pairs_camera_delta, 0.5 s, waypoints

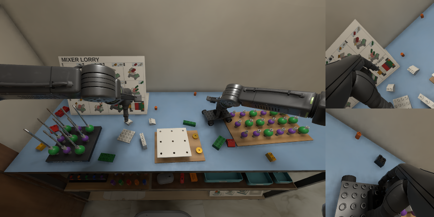R 286 14 656, -1 73 69, 37 -63 68, 39, tips 9 3 104, 13 71 107, 5 36 60, -8 34 53, -18 33 49. L -127 1 466, 0 70 72, 0 72 -70, 61, tips 13 11 103, 13 -89 104, 5 -37 62, -8 -33 56, -18 -32 50. Base. Head 0 46. Camera 523, 0 -70 -72

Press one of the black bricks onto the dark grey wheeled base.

R: position x=+31 y=-75 z=+86 rotation rx=+0.0 ry=-2.5 rz=-2.3 grip=-18 thumb thumb_x=+4 thumb_y=+14 thumb_z=+0 index index_x=+0 index_y=-6 index_z=-2 middle middle_x=+0 middle_y=+0 middle_z=+0 ring ring_x=+0 ring_y=+0 ring_z=-1 little little_x=+1 little_y=+0 little_z=-1 | L: position x=+0 y=-1 z=+2 rotation rx=-0.2 ry=+0.0 rz=+0.0 grip=-1 thumb thumb_x=+0 thumb_y=+0 thumb_z=+0 index index_x=+0 index_y=+0 index_z=+0 middle middle_x=+0 middle_y=+0 middle_z=+1 ring ring_x=+0 ring_y=+0 ring_z=+0 little little_x=+0 little_y=+0 little_z=+0 | base forward=+0 left=+0 turn_left=+0.0
